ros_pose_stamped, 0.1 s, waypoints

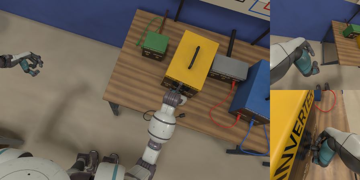R 594 -492 43, 58 23 -78, -31 -83 -47, 7, tips 21 37 132, 28 75 136, 9 56 78. L 541 320 270, -28 -61 -74, -91 -7 40, 13, tips 24 -35 133, 26 -82 135, 9 -55 93. Base. Camera 195 -239 1381, 27 1 -96, 14 -99 3
right_pose: {position: {x: 0.5942, y: -0.4916, z: 0.0430}, orientation: {x: -0.917, y: 0.223, z: -0.270, w: 0.190}}
right_gripper: {position: 0.0075}
right_thumb: {thumb_x: 0.0207, thumb_y: 0.0373, thumb_z: 0.1321}
right_index: {index_x: 0.0281, index_y: 0.0748, index_z: 0.1360}
right_middle: {middle_x: 0.0087, middle_y: 0.0556, middle_z: 0.0784}
left_pose: {position: {x: 0.5409, y: 0.3196, z: 0.2696}, orientation: {x: 0.726, y: -0.587, z: 0.086, w: 0.347}}
left_gripper: {position: 0.0131}
left_thumb: {thumb_x: 0.0244, thumb_y: -0.0347, thumb_z: 0.1335}
left_index: {index_x: 0.0259, index_y: -0.0817, index_z: 0.1354}
left_middle: {middle_x: 0.0088, middle_y: -0.0546, middle_z: 0.0930}
base: {forward: 0.0000, left: 0.0000, turn_left: 0.000}

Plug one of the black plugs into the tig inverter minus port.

right_pose: {position: {x: 0.5933, y: -0.4896, z: 0.0440}, orientation: {x: -0.920, y: 0.214, z: -0.266, w: 0.192}}
right_gripper: {position: 0.0000}
right_thumb: {thumb_x: 0.0261, thumb_y: 0.0566, thumb_z: 0.1237}
right_index: {index_x: 0.0307, index_y: 0.0533, index_z: 0.1238}
right_middle: {middle_x: 0.0087, middle_y: 0.0565, middle_z: 0.0785}
left_pose: {position: {x: 0.5416, y: 0.3194, z: 0.2685}, orientation: {x: 0.726, y: -0.587, z: 0.086, w: 0.348}}
base: {forward: -0.0003, left: 0.0001, turn_left: 0.000}
